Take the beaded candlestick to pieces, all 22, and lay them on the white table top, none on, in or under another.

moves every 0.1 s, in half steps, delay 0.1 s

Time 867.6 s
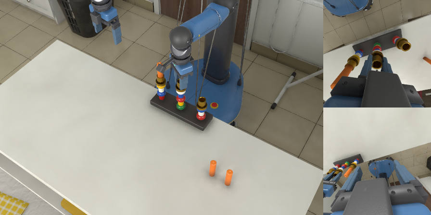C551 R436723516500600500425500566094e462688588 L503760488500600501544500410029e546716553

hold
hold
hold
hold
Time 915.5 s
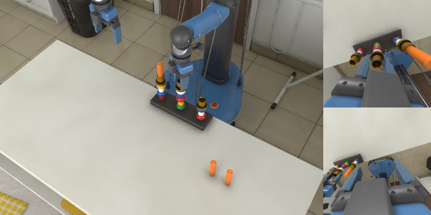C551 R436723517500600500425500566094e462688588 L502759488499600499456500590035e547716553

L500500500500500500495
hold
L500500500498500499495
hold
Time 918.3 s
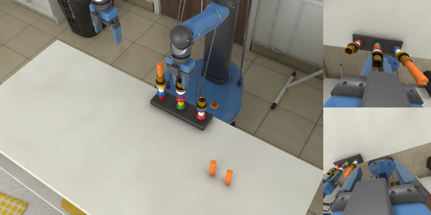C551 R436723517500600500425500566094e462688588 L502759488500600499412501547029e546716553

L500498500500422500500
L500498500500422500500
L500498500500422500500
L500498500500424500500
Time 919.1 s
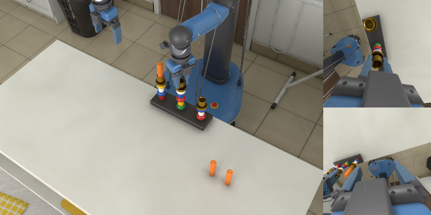C551 R436723517500600500425500566094e462688588 L503759488501600500424501435029e546716553

L500498500500424500500
L500498500500424500500
L500498500500422500500
L500498500500422500500
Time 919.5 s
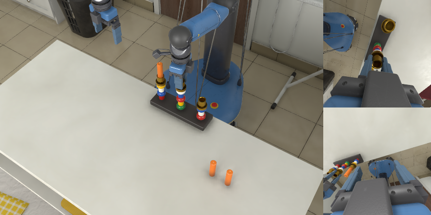C551 R436723517500600500425500566094e462688588 L503759488501600500474501404029e546715553

L500498500500422500500
L500498500500424500500
L500498500500424500500
L500498500500440500500
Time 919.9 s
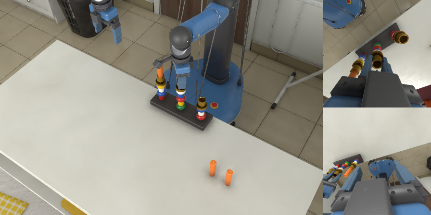C551 R436723517500600500425500566094e462688588 L503759488501600501532501405029e546715553

L500498500500472500500
hold
hold
L500500500500500500500
L500498500
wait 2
L500496500
L500494500
L500500500
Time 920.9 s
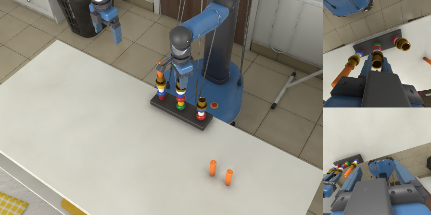C551 R436723516500600500425500566094e462688588 L503759488500600501544501410029e546716553

hold
hold
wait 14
L500500500500500500516
hold
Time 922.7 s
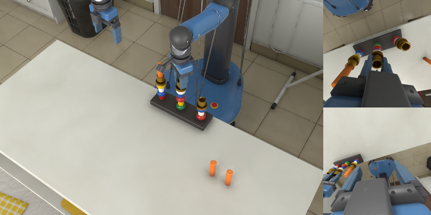C551 R436723517500600500425500566094e462688588 L503759488501600501544501410029e546715552

hold
hold
hold
L500498500
hold
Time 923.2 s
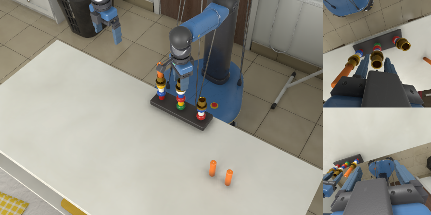C551 R436723517500600500425500566094e462688588 L502759488501600501544501410045e546715552

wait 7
L500500500500500500495
hold
hold
L500498500500500500495
hold
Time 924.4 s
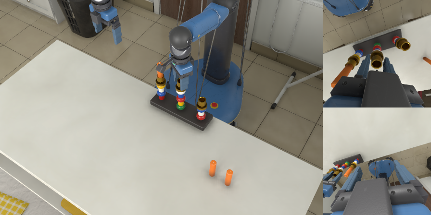C551 R436723517500600500425500566094e462688588 L502759488501600501544501410035e546715552

L501500503500500500495
hold
L500500500500500500495
hold
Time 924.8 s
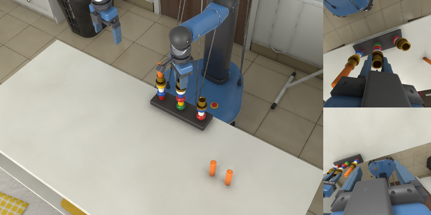C551 R436723517500600500425500566094e462688588 L502759488501600501544501410029e546715552

hold
L500498500
hold
L500498500500500500505
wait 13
L500500500500500500516
hold
hold
hold
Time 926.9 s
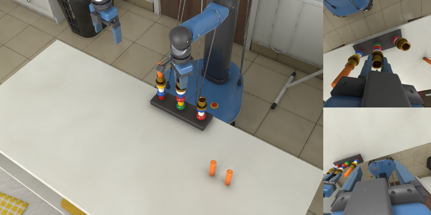C551 R436723517500600500425500566094e462688588 L502759488501600501544501410036e546715552

hold
hold
hold
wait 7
L500498500500508500500
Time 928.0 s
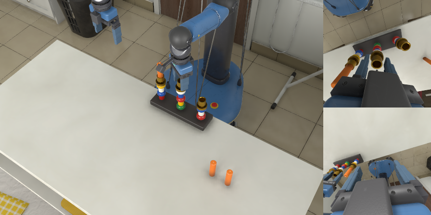C551 R436723517500600500425500566094e462688588 L502759488501600501544501410045e546715552

L500498500500530500500
L502500501500552500500
L501500503500560500500
L499498502500560500500
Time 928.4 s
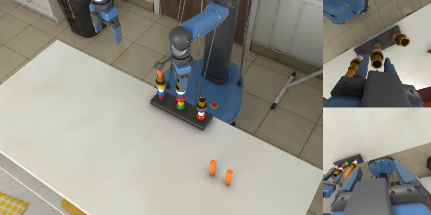C551 R436723517500600500425500566094e462688588 L503759488501600501517501401045e546715553

L500498500502558501500
L500500500502558501500
L500500500499560502500
L500500500499560502500
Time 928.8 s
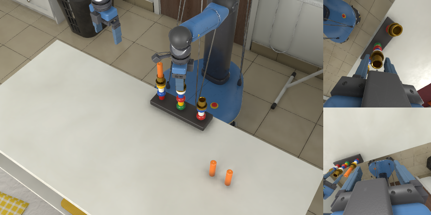C551 R436723517500600500425500566094e462688588 L502759488501600501472501404045e546715553

L500498500500560500500
L500498500500560500500
L500500500500560500500
L502500501502560501500
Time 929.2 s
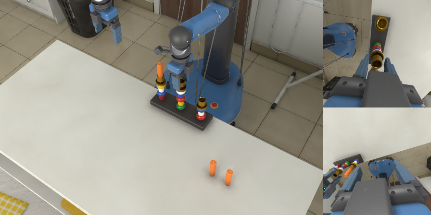C551 R436723517500600500425500566094e462688588 L502759488501600500431501427045e546715553

L502500501502558501500
L500500500500558500500
L499500502500560500500
L499498502500560500500
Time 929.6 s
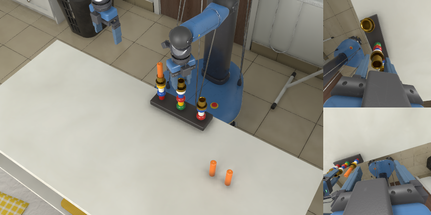C551 R436723517500600500425500566094e462688588 L503759488501600501406501466045e546715553

L500498500500560500500
L502500501500560500500
L502500501501558503500
L500498500501560503500
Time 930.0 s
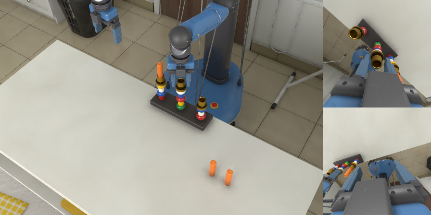C551 R436723517500600500425500566094e462688588 L503759488501600501401501512045e546716553

L500498500500560500500
L500500500500560500500
L500500500500560500500
L500500500500560500500
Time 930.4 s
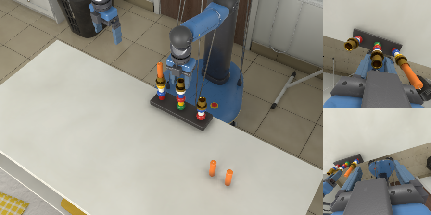C551 R436723517500600500425500566094e462688588 L503759488500600501417500555045e546716553

L499500502500560500500
L499498502500558500500
L502498501500552500500
L502500501500528500500
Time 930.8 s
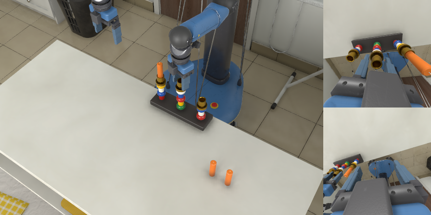C551 R436723517500600500425500566094e462688588 L502759488500600501449500586045e546716553

L500500500500508500500
hold
hold
hold
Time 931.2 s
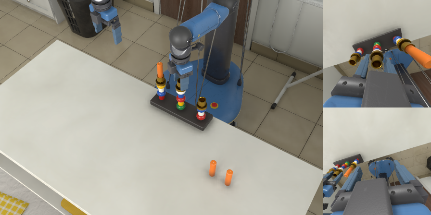C551 R436723517500600500425500566094e462688588 L502759488501600501456500590045e546715553

hold
hold
L502498501500500500495
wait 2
L500500500500500500495
L500500500500500500495
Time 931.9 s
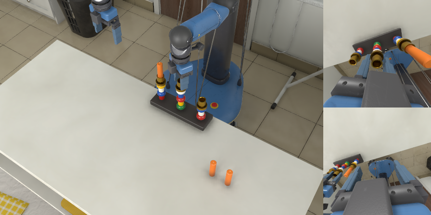C551 R436723517500600500425500566094e462688588 L503759488501600501456500590037e546716553

L500500500500500500495
L500500500500500500495
L500500500500500500495
L500498500500500500495
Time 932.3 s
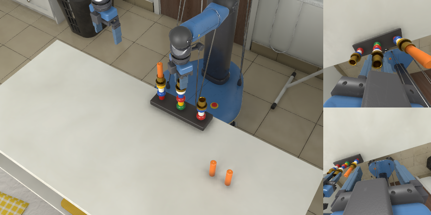C551 R436723517500600500425500566094e462688588 L503759488501600501456499590029e546715553

hold
L500498500500500500495
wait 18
L500498500500496500500
L500498500500484500500
L500498500500474500500
L500498500500470500500
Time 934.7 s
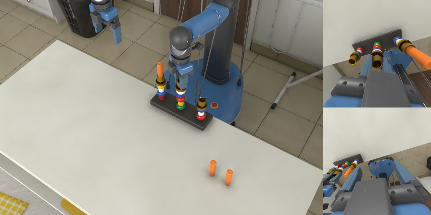C551 R436723517500600500425500566094e462688588 L503759488501600501449499586029e546715552

L500498500500470500500
L500498500500470500500
L500498500500470500500
L500498500500470500500
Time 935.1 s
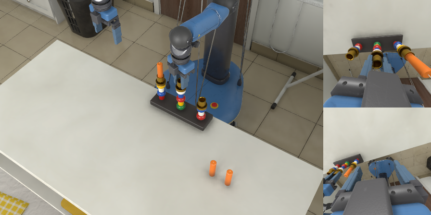C551 R436723517500600500425500566094e462688588 L503759488500600501430499572029e546715552

L500498500498470499500
L500498500498470499500
L500498500500470500500
L500498500500470500500
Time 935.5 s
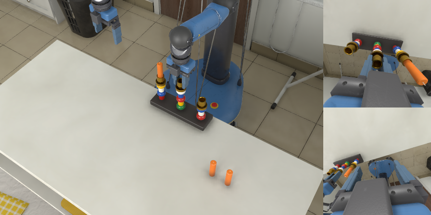C551 R436723517500600500425500566094e462688588 L503759488500600501416500554029e546716553

L502498501500470500500
L502498501498470499500
L502498501498470499500
L500498500500472500500
